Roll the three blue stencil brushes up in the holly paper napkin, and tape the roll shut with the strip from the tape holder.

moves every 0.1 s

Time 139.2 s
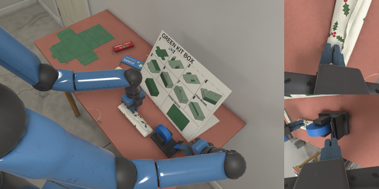C554 R542700333458574552546567442001e487648292 L494724389499600499422498438006e417651378

R499499501499500499500
R498498501498500498500
R498498502497500497500
R497498503496500497500
R497497503495500496500
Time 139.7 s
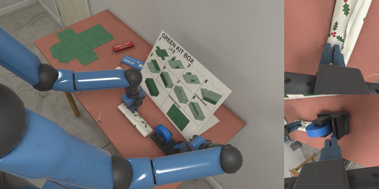C554 R541699334462579548549562439001e485650293 L494724389498600499422498438006e417651378

R497497504494500495500
R496498504493500495500
R496498503493500495500
R496498504494500495500
R496498505494500495500
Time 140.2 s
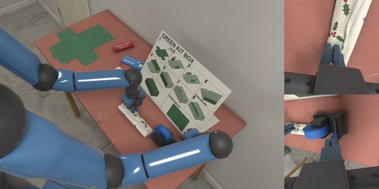C554 R539698336470588538555548432001e479652295 L494724389498600499422498438006e417651378

R496499505493500495500
R496499505493500495500
R496500505494500495500
R496500505494500495500
R496500505494500494500
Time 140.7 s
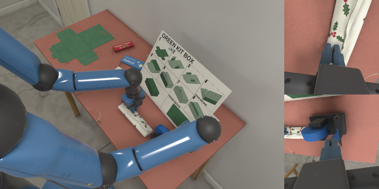C554 R537698339479594526559533426001e475653297 L494724389498600499422498438006e417651378

R496500505494500495500
R495499505494500496500
R495498505495500496500
R496498505496500497500
R498499503498500498500
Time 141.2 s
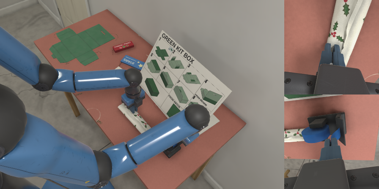C554 R535698341486597517561522424001e471654298 L494724389498600499422498438006e417651378

R499499501499500499500
hold
hold
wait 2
R499497501
R499493502
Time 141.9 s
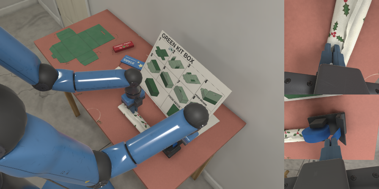C554 R534697342487598517561521424001e471654298 L494724389498600499422498438006e417651378

R498490502
R497489502
R496489501
R495489500500501500500
R494488497501504498500
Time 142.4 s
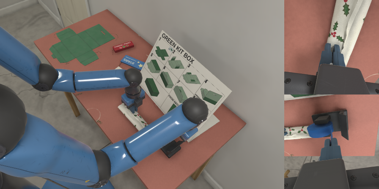C554 R533691342487598517560521423001e471654299 L494724389499600499422498438006e417651378

R492487494502507497500
R490489494503510497500
R488492494504511497500
R488496494504511497500
R489499496504511497500
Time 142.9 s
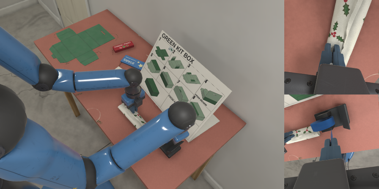C554 R528686340496597523549522416001e461657293 L494724389498600499422498438006e417651378

R488501499504511497500
R486501500504511498500
R485501501504511498500
R485502503504511498500
R485503504504511499500
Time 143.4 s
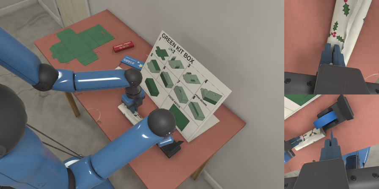C554 R519687340508595531529528408001e448658287 L494724389498600499422498438006e417651378

R484504505505511499500
R484504506505511498500
R484504506505511498500
R485504507505511499500
R486504508505511499500
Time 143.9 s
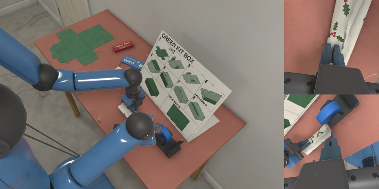C554 R511689343517591537510536407001e436657280 L494724389498600499422498438006e417651378

R487504507505510498500
R488504507505510498500
R488504508506511499500
R487506510506511499500
R487507511506511498500
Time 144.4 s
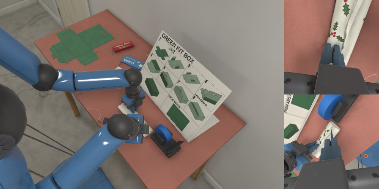C554 R504692348528587541492545411001e429654270 L494724389498600499422498438006e417651378

R488507511506510498500
R488508510506510499500
R487509510506510499500
R487509511507510499500
R488510511507510499500
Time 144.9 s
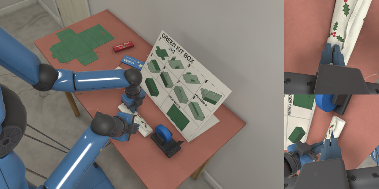C554 R497697354539581544476555420001e431652261 L494724389499600499422498438006e417651378

R488511511507510499500
R489510511507510499500
R489509511508509499500
R490509511508509499500
R490510510508509499500
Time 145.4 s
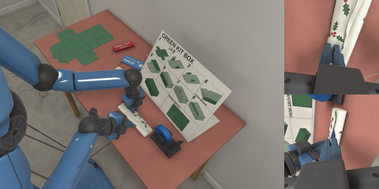C554 R490703360550573546464566434001e438652257 L494724389499600499422498438006e417651378

R491510510508509499500
R491510509508508500500
R491509509508507500500
R493509509507506499500
R494508508507505499500
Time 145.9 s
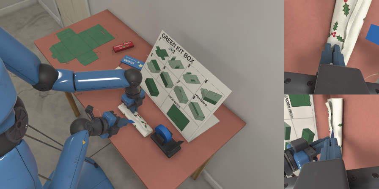C554 R486708365558565549457575450001e445653259 L494724389499600499422498438006e417651378

R495507507506505499500
R495506506505504499500
R496505504505503500500
R496504503504503500500
R497503503503502500500
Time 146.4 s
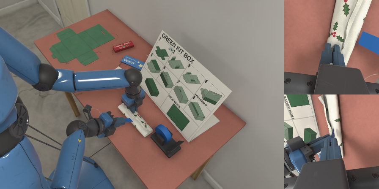C554 R483711368562560550455580461001e448654262 L494724389499600499422498438006e417651378

R498502502502502500500
R499501501
hold
hold
hold
R501499500501500499500
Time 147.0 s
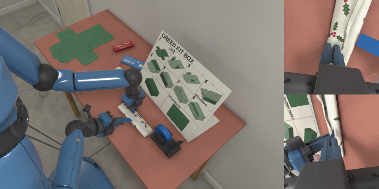C554 R483712369563559551454581464001e448654263 L494724389499600499422498438006e417651378

R503498500
R504497501
R505497502501500499500
R506498502
R508498502501500499500
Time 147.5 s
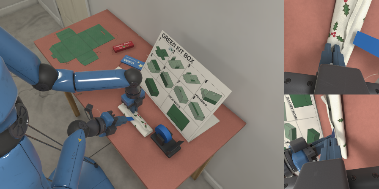C554 R486711369564557551455582465001e447654263 L494724389499600499422498438006e417651378

R508498503
R508499504501500499500
R508499504
R507500505
R506501506
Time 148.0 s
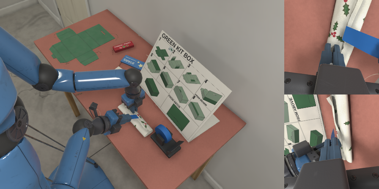C554 R490711372565555552456583466001e446655265 L494724389499600499422498438006e417651378

R505502506
R505504506
R506505506
R505504506
R504505506499500500500
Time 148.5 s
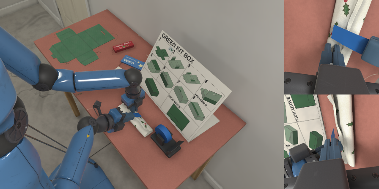C554 R493713375565556552456583466001e445656269 L494724389499600499422498438006e417651378

R503506505499500501500
R501506504
R500506503
R500506502
R499504501
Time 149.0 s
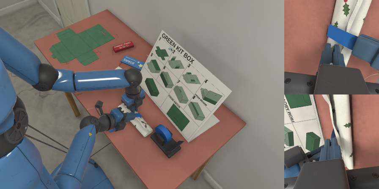C554 R494716377564556552456583465001e445657272 L494724389499600499422498438006e417651378

R499503500
hold
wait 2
R499500500
R498500499
R497500498
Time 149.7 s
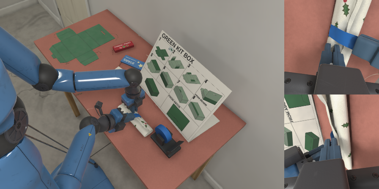C554 R493717377564556552456583465001e446657272 L494724389499600499422498438006e417651378

R497500498
R497501497
R497502497
R498504498
R499506498
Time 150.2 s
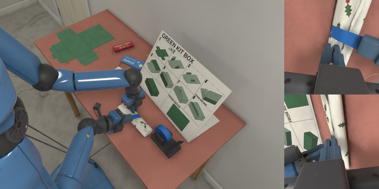C554 R491718376564557552456583465001e446656271 L494724389499600499422498438006e417651378

R498505498499500501500
R497505498
R498505498499500501500
R499506499
R499506499
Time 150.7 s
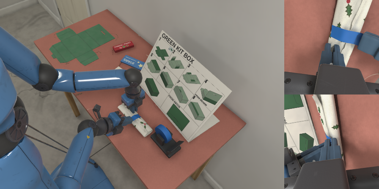C554 R490721375564558551454581464001e446656271 L494724389499600499422498438006e417651378

R499504499
R499503500
hold
R500501500
hold
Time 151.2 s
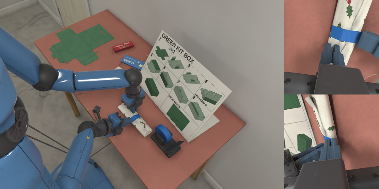C554 R490723374564558551455581464001e446657272 L494724389498600499422498438006e417651378

hold
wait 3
L500499500
L500497500
L500496500499500501500
L500494500
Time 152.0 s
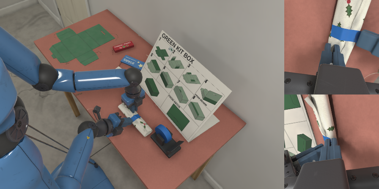C554 R490723374564558551455581464001e446657272 L494723389498600498422497438006e417651378

L501494498499500501500
L501495496499500502500
L503495494499500502500
L504496492499500501500
L503497491499500501500
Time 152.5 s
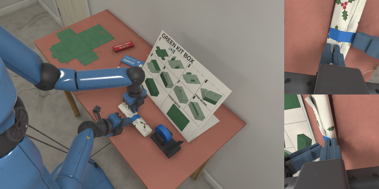C554 R490723374564558551455581464001e446657272 L495721387495600496422494438006e419650378

L503499491499500501500
L504500490499500501500
L504500490499500501500
L504501492499500501500
L503502493
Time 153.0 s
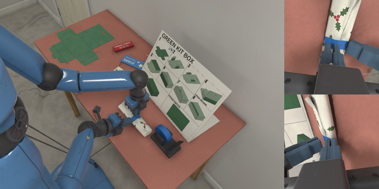C554 R490723374564558551455581464001e446657272 L497721382493600495422491438006e422649377

L501504495
L499506497
L499506498
L500506499
L500505500
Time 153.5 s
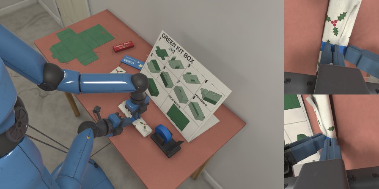C554 R490723374564558551455581464001e446657272 L497724380493600494422491438006e423648376

L500503500
hold
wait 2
R500500500500500500511
hold
hold
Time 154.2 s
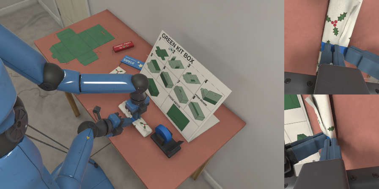C554 R490723374564558551455581464001e446657272 L497724380493600494422491438006e423648376

hold
hold
hold
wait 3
R499501500
R498502499
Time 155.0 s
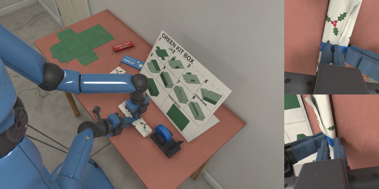C554 R490724374564558551455581464012e446657272 L497724380493600494422491438006e423648376

R497502498
R497502497
R496502497
R496501497
R496500497
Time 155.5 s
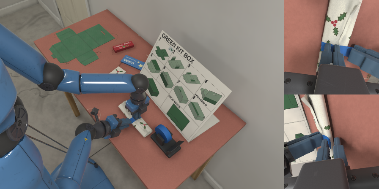C554 R488724373564558551455581464012e447656271 L497724380493600494422491438006e423648376

R496500497
R496500497500500501500
R497500497
R497499497499500501500
R498499498
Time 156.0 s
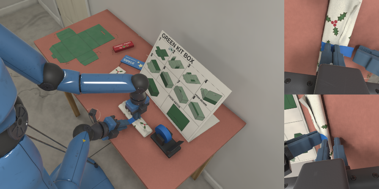C554 R486724371563559550454580463012e447656269 L497724380493600495422491438006e423648376

R499500499
hold
hold
R500499500499500501500 L500502501
R500498500499500501497 L501502501
R500497500499500501507 L501502501
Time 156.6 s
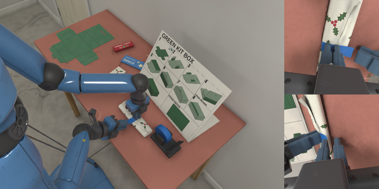C554 R485724371562560550453580462012e447656269 L497724380493600494422491438006e423648376

R500496500499500502504 L501502502
R501496501499500502500 L502502502
R502496501499500501505 L502503502
R502496502499500501500 L502503502
R503496502498500502500 L501503502
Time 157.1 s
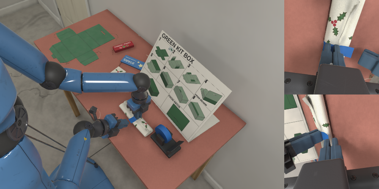C554 R486722371561563549451578461004e446656268 L498724381493600494422491438006e425647377

R504496502 L501503502
R504496502499500501495 L502503502500500501500
R504496503499500502500 L502503502499500501500
R505496504 L501503502
R505497503 L500503502
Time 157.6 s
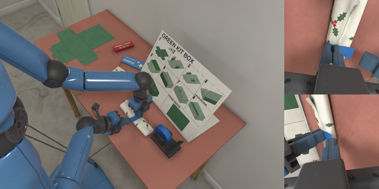C554 R488719373559566547448575459000e446656269 L500724382492599493422490438006e427646378

R503499501499500500500 L500503502500500501500
hold
hold
hold
hold
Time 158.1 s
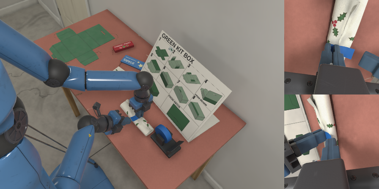C554 R489719373559566546448575458000e445656270 L500724382491599493422489438006e428645378

hold
hold
hold
hold
hold
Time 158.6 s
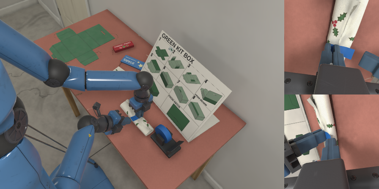C554 R489719373559566546448575458000e445656270 L500724382492599493422489438006e428645378

hold
R501499502
R503500503
R504500504
R504500505
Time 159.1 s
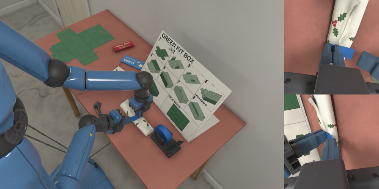C554 R490719374559566546448575458000e445656271 L500724382492599493422489438006e428645378

R504500505
R505501505
R505503504
R504504503
R503505503
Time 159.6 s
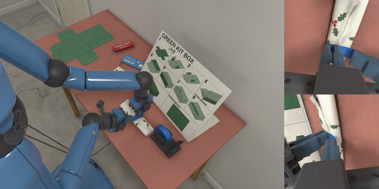C554 R492720376559566546448575458000e445657274 L500724382492599493422489438006e428645378

R503506503
R502506502
R501506501
R501507501
R501506501
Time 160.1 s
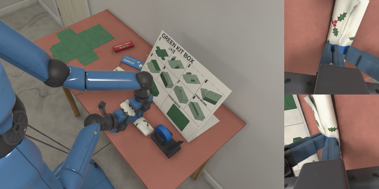C554 R493724377559566546448575458000e445657276 L500724382492599493422489438006e428645378

R500505500
R500503500
hold
hold
R501501501
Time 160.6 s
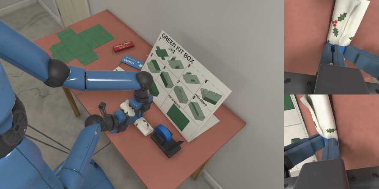C554 R493725377559566546448575458000e446657277 L500724382492599493422489438006e428645378

R501502501
R501502501
hold
R502501500
hold
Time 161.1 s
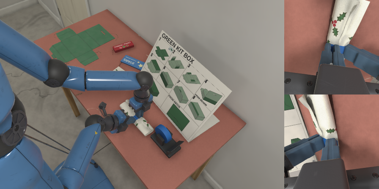C554 R494726378559566547448575459000e446657277 L500724382492599493422489438006e428645378

hold
R499499499
R497496497500500501514
R494492495500500501507
R492489494500500500510
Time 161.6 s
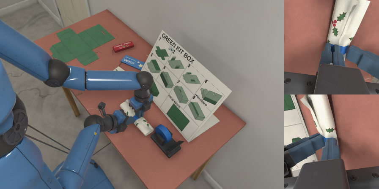C554 R492724376558567547448574458000e445657275 L500724383492599493422489438006e428645378

R490487491499500500500
R489487489499500501517
R491488489499500502500
R493488488498500503509
R494487487498500503500
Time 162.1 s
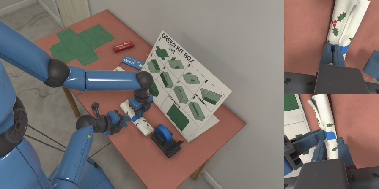C554 R487717370556569545446572457028e445656267 L500724382492599493422489438006e428645378

R494488486498500502509
R495489486498500502500
R497490486498500502503
R499492489498500502500
R500494493
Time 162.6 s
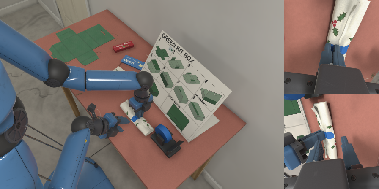C554 R485711363553573543443568454040e444654260 L500724382492599493422489438006e428645378

R500497497
hold
hold
hold
hold
R500500500500500501500 L498500500
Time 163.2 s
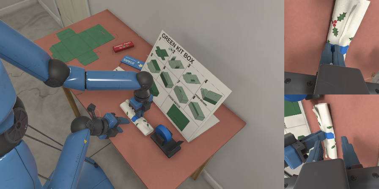C554 R484710362553574542442568454040e444653259 L500724382492599493422489438006e428645378

L498498500500500500506
L499495500
L500492501500500500528
L499491500
L498493499500500500531
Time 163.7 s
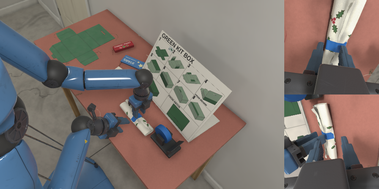C554 R485710362552574542442567454040e444653259 L500721382492599493422489438041e427646378

L498494497
L498495497500500500518
L497496498
hold
L499499499
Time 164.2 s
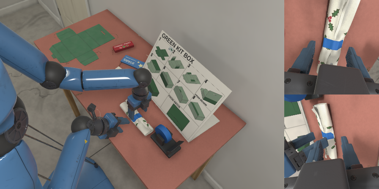C554 R485710362552574542442567454040e444653259 L499719381492599493422489438066e425647377

hold
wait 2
R501499499499499500505
R501498497498498499500
R501497496497496499500 L500500500501500499500
R502496495495495500510
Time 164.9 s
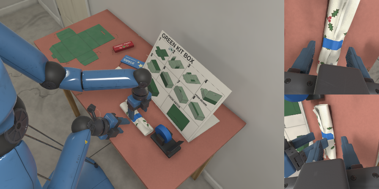C554 R485709361551575542444566450040e443653258 L499719381492599494422490438066e424647377

R503496493494494500500 L499500499
R503495492494492499506 L499501499501500499500
R504494491493491499500 L499502499
R505493490492490499506 L499503499501500499500
R505493490492490499500 L500503499501500498500
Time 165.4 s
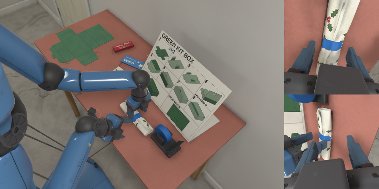C554 R487706356546580539454559434062e439652256 L498720381494600495422492438066e423648377

R506494490492490499507 L500503499
R506494489492489499500 L500502499501500499500
R506494489493489499504 L500502499501500499500
R506493489493489499500 L499502499501500499500
R507493489493489500503 L499502500501500499500
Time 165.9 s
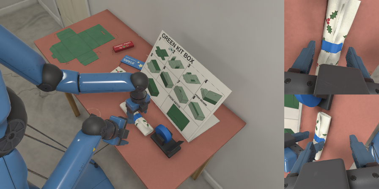C554 R490703350539584537471549418073e433651257 L498721380496600497422495438066e422649376

R508494490494489500500 L499503500501500498500
R508494491494488499503 L499503500501500498503
R508494491493488499500 L499504499501500499500
R509495491494489499504 L499504499501500499500
R510495491494489499500 L499504499501500499500
